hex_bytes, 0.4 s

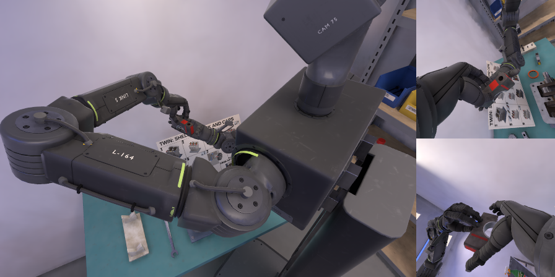R -107 515 572, -51 -66 -56, -73 -1 68, 81, tips 12 -24 96, 18 102 96, 3 103 97, -11 104 94, -24 99 77. L -114 495 573, 0 100 0, -67 0 -74, 14, tips 13 -26 104, 20 -53 106, 5 -52 105, -8 -36 47, -18 -35 43. Base. Camera 976, -3 72 70, 100 4 0

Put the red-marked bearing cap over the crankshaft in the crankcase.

7F38078047E781786E000800800800800800800800800800800800800800800800800800800800800800FFD7FD7F27FA7FC8137FA7FD8127F8800800800800800800800800800
